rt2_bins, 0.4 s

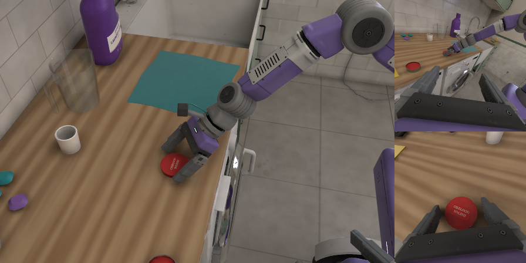R 663 -17 19, 61 37 -70, 52 -85 0, 94. L 328 253 201, 58 -76 -28, -78 -62 9, 94. Camera 467 568 765, 16 -68 -72, -97 -22 0

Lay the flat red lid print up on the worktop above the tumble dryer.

0 128 128 128 128 128 128 109 128 128 128 128 128 128 0
